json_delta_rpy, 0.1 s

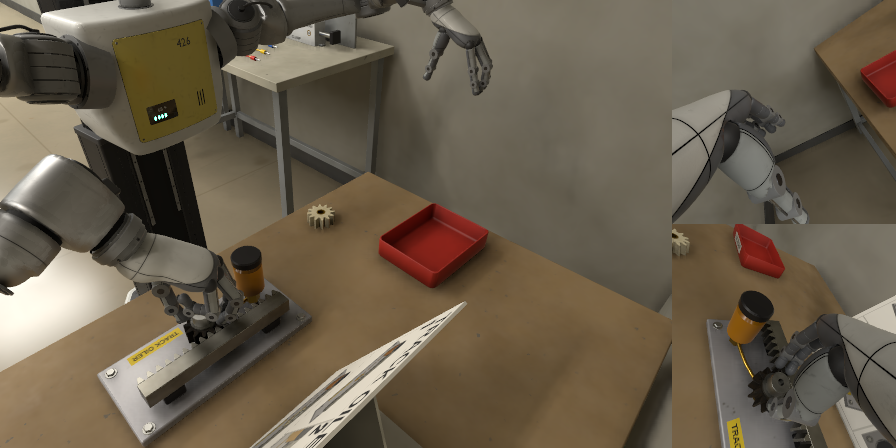R 579 -327 74, 0 0 -100, 77 64 0, 38, tips 14 23 134, 25 78 135, 7 78 135, -11 43 72. L 608 364 211, 0 0 -100, -100 0 0, 104, tips 9 10 133, 25 -112 135, 7 -113 135, -11 -113 131. Base. Camera 967 -545 542, -47 64 -61, 80 60 1

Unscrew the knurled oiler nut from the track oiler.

{}
